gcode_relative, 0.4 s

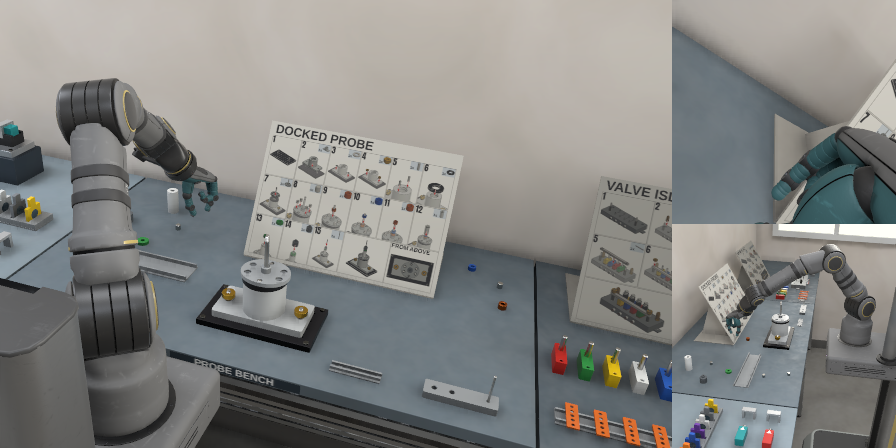R 567 124 960, 0 -1 -100, 87 -49 1, 13, tips 13 21 104, 13 55 105, 5 37 62. Base. Camera -496 -399 1592, 86 19 -48, 26 -96 9

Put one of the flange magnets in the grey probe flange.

G91 G1 X47.9 Y60.1 Z-35.3 A-0.1 B0.3 C12.3 S13.2
M100 (thumb) -0.7 -5.6 1.9
M100 (index) -0.7 9.0 1.8
M100 (middle) 0.0 0.0 1.1
